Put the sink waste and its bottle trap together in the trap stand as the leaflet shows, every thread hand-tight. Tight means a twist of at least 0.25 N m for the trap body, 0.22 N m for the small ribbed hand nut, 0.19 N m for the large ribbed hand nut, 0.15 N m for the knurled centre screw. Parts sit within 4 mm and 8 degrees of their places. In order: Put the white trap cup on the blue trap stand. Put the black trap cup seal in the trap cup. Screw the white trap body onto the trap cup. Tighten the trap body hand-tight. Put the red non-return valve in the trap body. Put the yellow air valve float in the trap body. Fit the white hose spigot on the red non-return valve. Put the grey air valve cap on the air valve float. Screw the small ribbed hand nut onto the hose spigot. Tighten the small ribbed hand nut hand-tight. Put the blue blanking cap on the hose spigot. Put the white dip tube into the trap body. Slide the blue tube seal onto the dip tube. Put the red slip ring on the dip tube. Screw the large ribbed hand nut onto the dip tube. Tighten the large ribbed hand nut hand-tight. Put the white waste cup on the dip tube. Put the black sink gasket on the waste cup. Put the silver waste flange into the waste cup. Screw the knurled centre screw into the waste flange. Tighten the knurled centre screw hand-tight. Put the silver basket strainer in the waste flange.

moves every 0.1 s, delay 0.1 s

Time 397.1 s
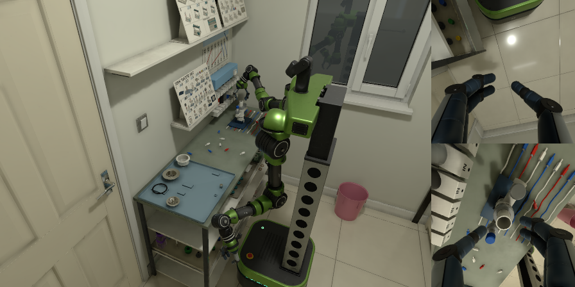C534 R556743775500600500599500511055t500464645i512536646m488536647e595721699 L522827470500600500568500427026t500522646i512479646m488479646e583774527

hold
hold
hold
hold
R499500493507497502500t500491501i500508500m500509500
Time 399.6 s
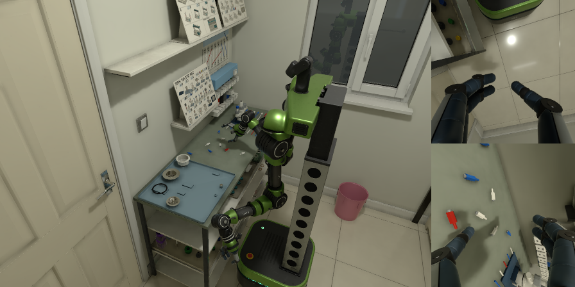C534 R524771679430554547462416538099t500441645i512558647m488558647e613775620 L521828470500600500568499427026t500522646i512479646m488479646e583774527

R471515424530457484500
R470514425530457486500
R469513425531457488500
R468511425531457489500
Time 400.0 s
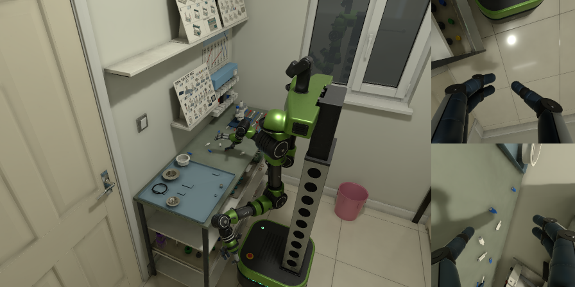C534 R514776655421554529440421487099t500441645i512558647m488558647e618775617 L521828470500600500568500427026t500522646i512479646m488479646e583774527

R467510424531456488500
R466509425530456486500
R465508427530456484500
R460506432529457480500
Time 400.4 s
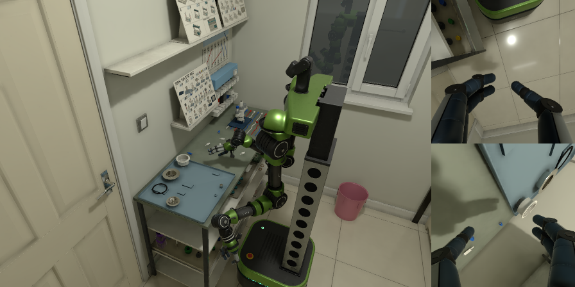C534 R503779631420559510449442436099t500441645i512558647m488558647e616775617 L521828470500600500568500427026t500522646i512479646m488479646e583774527

R455504439529457476500
R445500454528458471500
R436496471526460466500
R432490493521466462500
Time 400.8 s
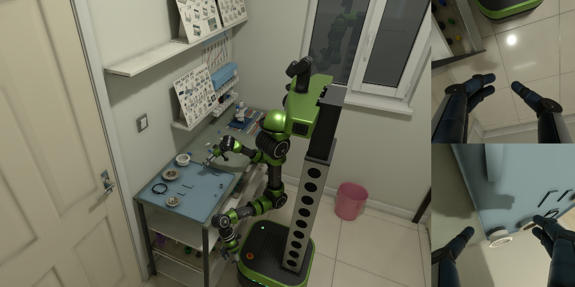C534 R488781613437578498476478405099t500441645i512558647m488558647e598773613 L521828470500600500568500427026t500522646i512479646m488479646e583774527

R432486512515473459500
R436483526510479459500
R440482535506484464500
R444482540503487471500
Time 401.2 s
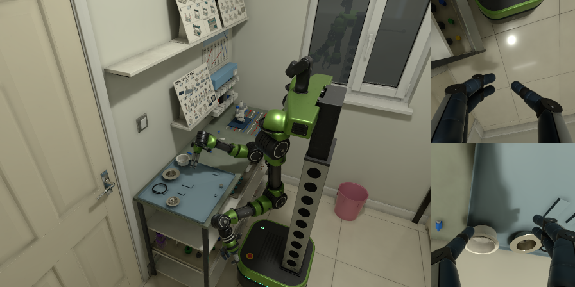C534 R466779615477597499501499400099t500441645i512558647m488558647e564758609 L521828470500600500568500427026t500522646i512479646m488479646e583774527

R453484539501490480500
R463486534501492488500
R476491523500494495500
R488495513
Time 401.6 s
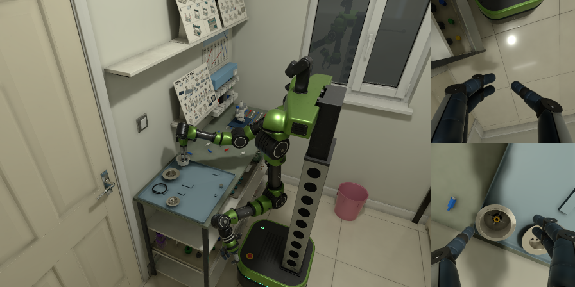C534 R453774626500600500511500401099t500441645i512558647m488558647e540734613 L521828470500600500568500427026t500522646i512479646m488479646e583774527

hold
hold
hold
hold
hold
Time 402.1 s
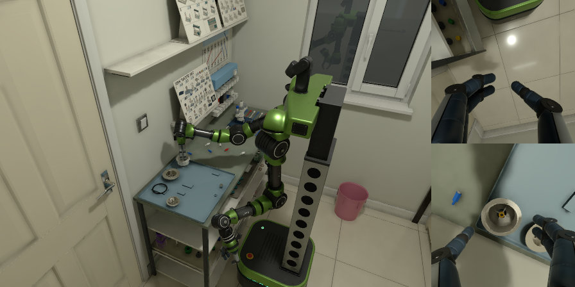C534 R450773629501600500515500401099t500441645i512558647m488558647e537730614 L521828470500600500568500427026t500522646i512479646m488479646e583774527

hold
R501500501
R502500502
hold
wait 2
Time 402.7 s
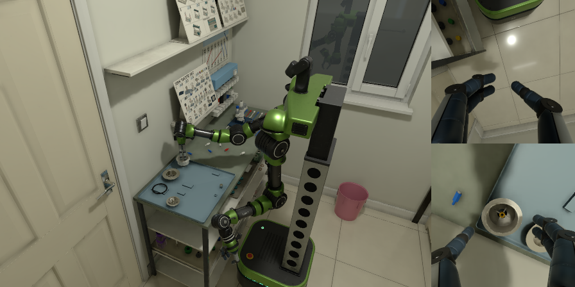C534 R450774629501600500514500401099t500441645i512558647m488558647e538730614 L521828470500600500568500427026t500522646i512479646m488479646e583774527

R501505501
R501512502500501501500
R501520502
R502524501
R502525500
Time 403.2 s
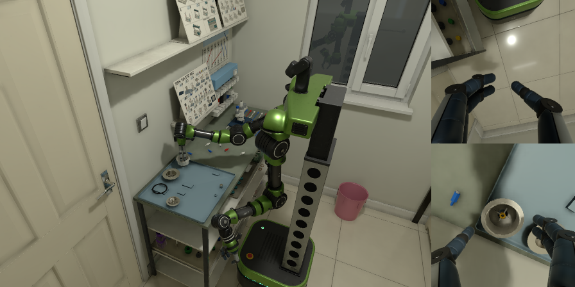C534 R450777630500600500514500401099t500441645i512558647m488558647e538731615 L521828470500600500568500427026t500522646i512479646m488479646e583774527

R502522500
R502515500
hold
hold
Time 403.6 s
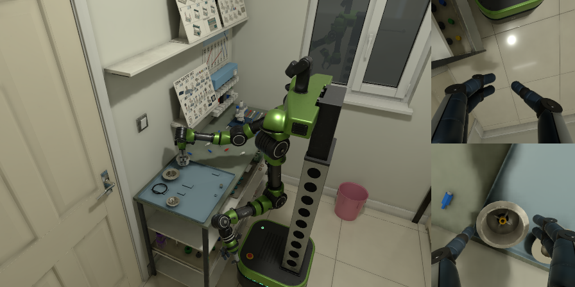C534 R450784630500600500514500401099t500441645i512558647m488558647e539732615 L521828470500600500568500427026t500522646i512479646m488479646e583774527

hold
hold
Rt500505500i500496500m500497500
Rt500506500m500496500
Rt500506500i500495500
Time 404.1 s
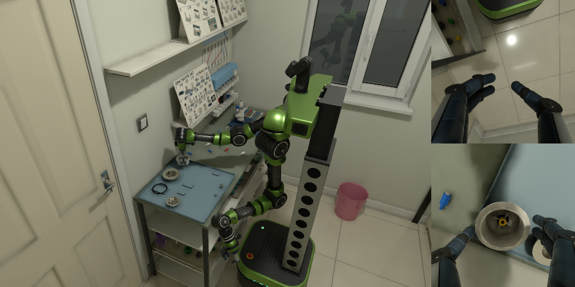C534 R450785630500600500514500401096t500443645i512556647m488557647e539732615 L521828470500600500568500427026t500522646i512479646m488479646e583774527

Rt500506500i500495500m500496500
Rt500501500i500495500m500496500
Ri500495500m500496500
Ri500501500m500495500
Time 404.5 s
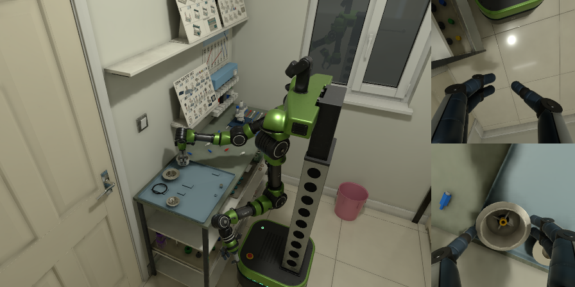C534 R450785630500600500514500401088t500447645i512552647m488552647e539732615 L521828470500600500568500427026t500522646i512479646m488479646e583774527

Rt500508500i500497500m500497500
Rt500515500i500493500m500494500
Rt500520499i500487500m500490500
Rm500488500
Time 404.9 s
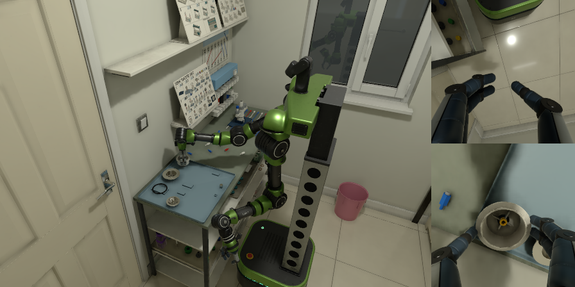C534 R450785630500600500514500401085t500450645i512552647m488552646e539732615 L521828470500600500568500427026t500522646i512479646m488479646e583774527

Rt500518499i500485500m500485500
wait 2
R502488499
R504479495500499500500
R516478477500495500500
R533484462500492500500
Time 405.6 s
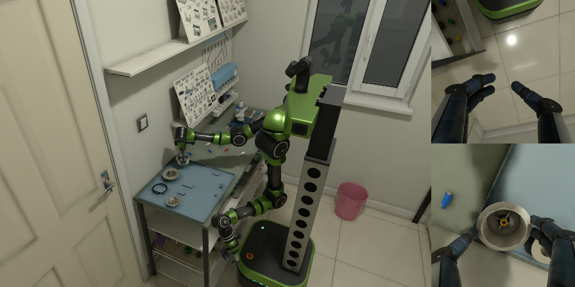C534 R450782629500600500514500401084t500451645i512551647m488552646e539732614 L521828470500600500568500427026t500522646i512479646m488479646e583774527

R556490472
R574492496500498501500
R585492520500502504500
R590491534501506508500
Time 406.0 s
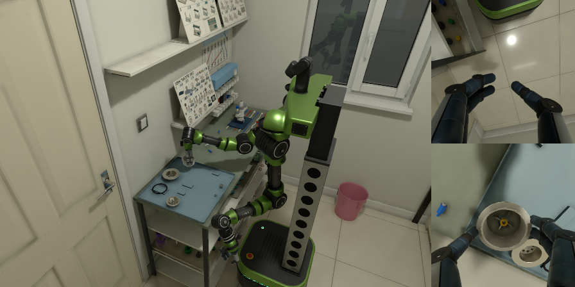C534 R463778621499600500520500402084t500451645i512551647m488552646e550746611 L521828470500600500568500427026t500522646i512479646m488479646e583774527

R588489544502509515500
R583486552503511519500
R574481562503514519500
R563477571503517516500
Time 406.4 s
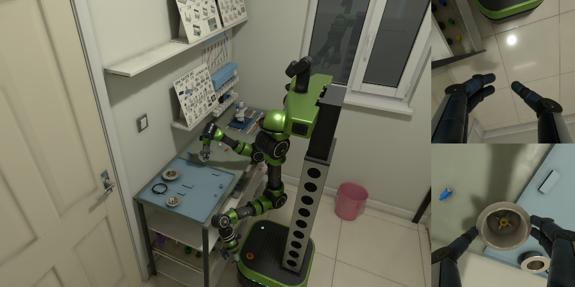C534 R489775633485599502512504401084t500451645i512551647m488552646e574765616 L521828470500600500568500427026t500522646i512479646m488479646e583774527

R551474579503519512500
R541472583504520508500
R535471586504521506500
R532469587504521505500
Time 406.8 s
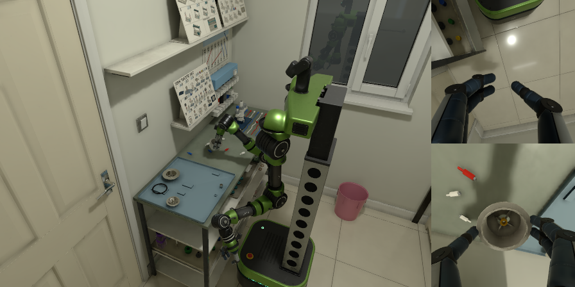C534 R507767656471595509493507400084t500451645i512551647m488552646e587770622 L521828470500600500568500427026t500522646i512479646m488479646e583774527

R531469588503520503500
R531469588502520501500
R531469589501519500500
R531469589501519500500
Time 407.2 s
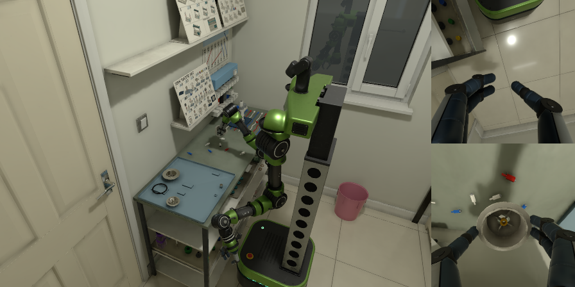C534 R516758683470594518472509404084t500451645i512551647m488552646e584768632 L521828470500600500568500427026t500522646i512479646m488479646e583774527

R530468588501518499500
R530468588501517499500
R530468588501516499500
R531468588501515499500
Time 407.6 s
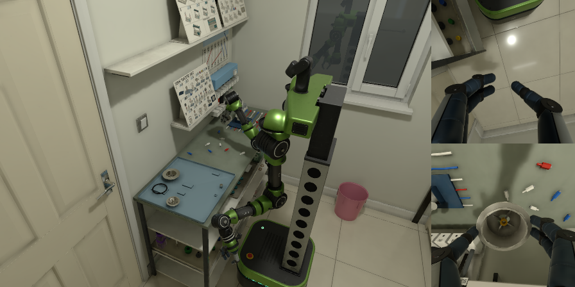C534 R525749710475594523454509412084t500451645i512551647m488552646e578761647 L521828470500600500568500427026t500522646i512479646m488479646e583774527

R533469587499514498500
R535471587496514496500
R539474586492513493500
R542476585488513491500
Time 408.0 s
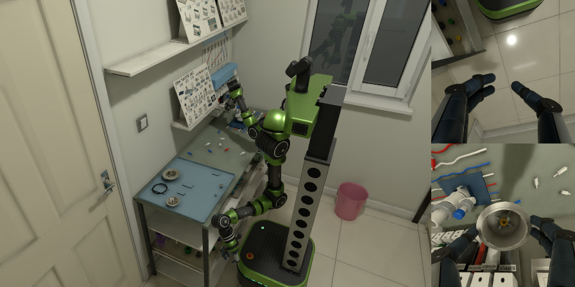C534 R535740738481595525441509420084t500451645i512551647m488552646e575750665 L521828470500600500568500427026t500522646i512479646m488479646e583774527

R544480579483512489500
R544483573479511488500
R540487560481509490500
R533491546486507494500
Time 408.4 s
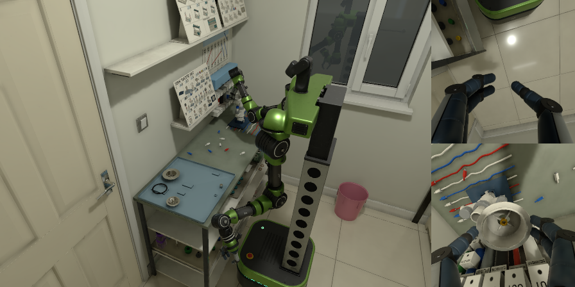C534 R548734763494599510432503427084t500451645i512551647m488552646e576730686 L521827470500600500568500427026t500522646i512479646m488479646e583774527

R523494529493505497500
hold
R505498505
hold
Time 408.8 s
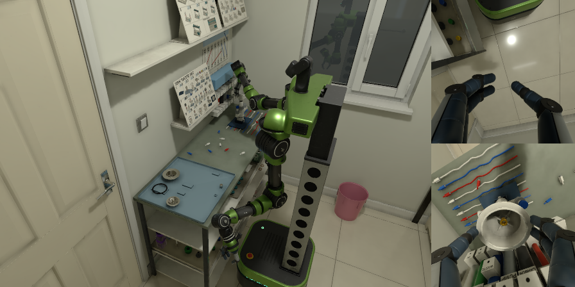C534 R557732775500600497427498432084t500451645i512551647m488552646e579715696 L522827470500600500568500427026t500522646i512479646m488479646e583774527

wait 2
R501498499
hold
R500497498
hold
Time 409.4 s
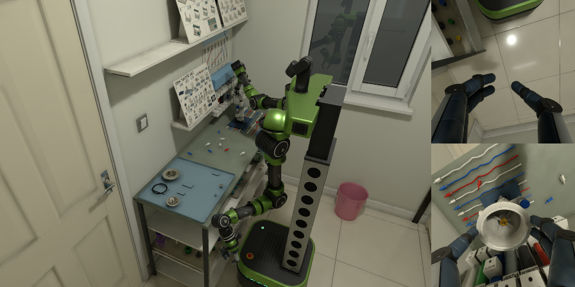C534 R557732776500600498427498432084t500451645i512551647m488552646e579714696 L522827470500600500568500427026t500522646i512479646m488479646e583774527

hold
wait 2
R501500498
R501501497
R501503497500500501500
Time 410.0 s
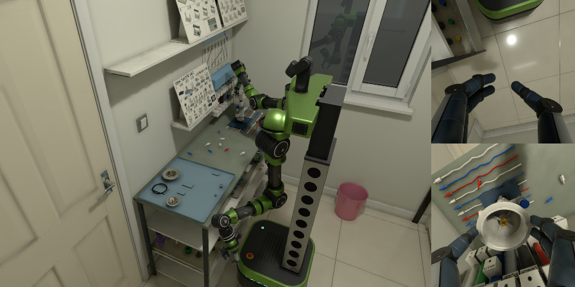C534 R557732776500600498427498432084t500451645i512551647m488552646e579714696 L522827470500600500568500427026t500522646i512479646m488479646e583774527

R500504497
R500505498
R501505498
R501505498
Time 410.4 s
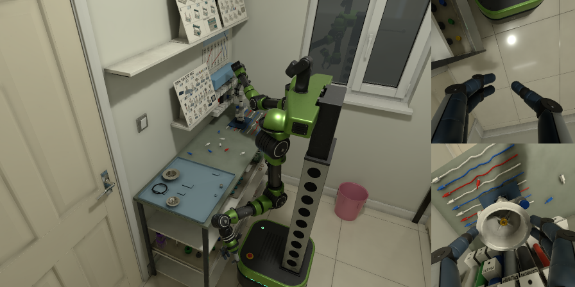C534 R557733775499600498427498432084t500451645i512551647m488552646e579716695 L522827470500600500568500427026t500522646i512479646m488479646e583774527

R501505498
R501505499
R500505499
R500505499
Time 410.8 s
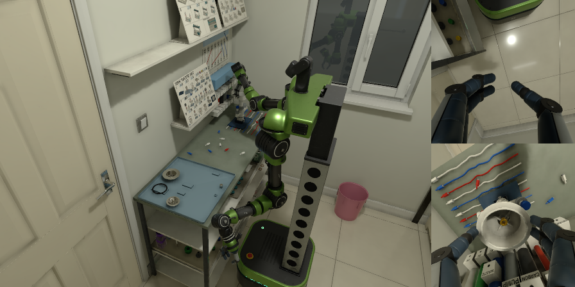C534 R557736775499600498427498432084t500451645i512551647m488552646e579717695 L522827470500600500568500427026t500522646i512479646m488479646e583774527

R500505498
R501505498
R501505498
R501505499
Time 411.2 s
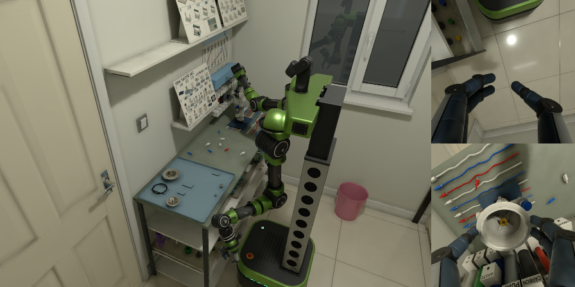C534 R557738775499600498427498432084t500451645i512551647m488552646e579718694 L522827470500600500568500427026t500522646i512479646m488479646e583774527

R501505499
hold
hold
hold
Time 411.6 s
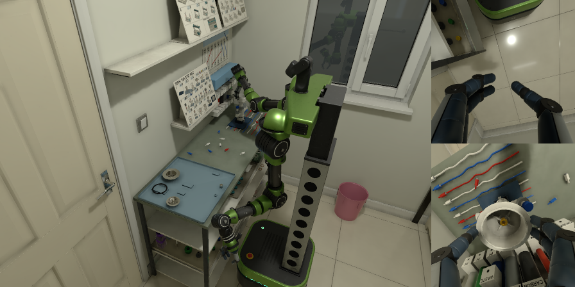C534 R557739775499600498427498432084t500451645i512551647m488552646e580719694 L522827470500600500568500427026t500522646i512479646m488479646e583774527

R500500498
R500501498
R500503498
R500505499
R500506499
R501507499
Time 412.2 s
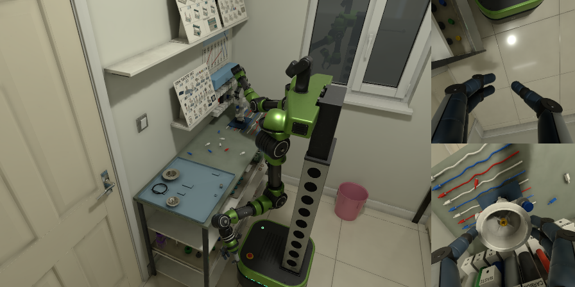C534 R557740775499600498427498432084t500451645i512551646m488552646e580719694 L522827470500600500568500427026t500522646i512479646m488479646e583774527

R501507499
hold
Rt500516498i500486499m500482499
hold
